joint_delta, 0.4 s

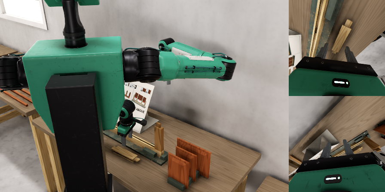R joints 55 65 -57 107 -103 95 -69, 535 -402 1100, -1 0 -100, -96 -27 1, 42. L joints 66 -12 -119 99 54 -79 2, 290 -156 886, 16 3 -99, -85 52 -12, 58. Torso joints 820. Base. Camera -946 -172 1775, 89 -6 -46, -8 -100 -3

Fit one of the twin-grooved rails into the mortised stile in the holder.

L461501502450512428345500 B500500500
